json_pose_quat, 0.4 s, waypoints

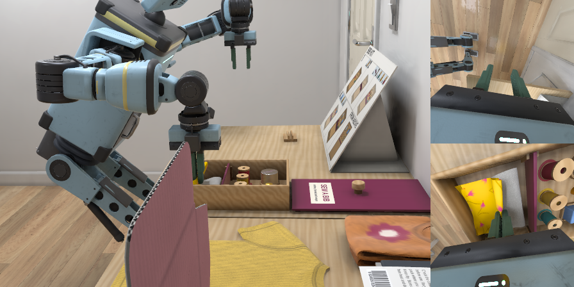R 357 -597 46, 0 0 -100, 100 -2 0, 3. L 411 174 183, 0 0 -100, 100 -5 0, 40. Base. Camera 546 -1693 467, -12 95 -29, 99 11 -5
{"right": {"position": [0.357, -0.597, 0.046], "rotation": [0.001, -0.713, -0.701, 0.001], "gripper": 0.003}, "left": {"position": [0.411, 0.174, 0.183], "rotation": [0.000, -0.723, -0.690, -0.001], "gripper": 0.040}, "base": [0.000, 0.000, 0.000]}

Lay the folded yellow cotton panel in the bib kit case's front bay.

{"right": {"position": [0.380, -0.597, 0.033], "rotation": [-0.001, -0.713, -0.701, -0.003], "gripper": 0.016}}
